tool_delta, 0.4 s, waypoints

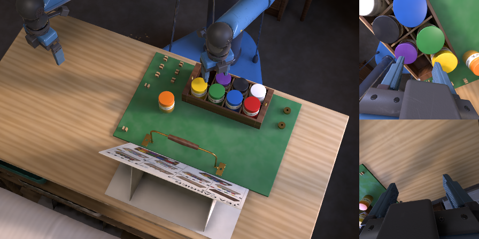R -411 1380 897, 0 100 0, -76 0 65, 94. L 113 1493 879, 0 100 0, -93 0 -38, 59. Base. Camera 1614, 0 90 43, 100 0 0

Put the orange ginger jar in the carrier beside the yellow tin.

R501500501 L495654504500500500500 B500500500
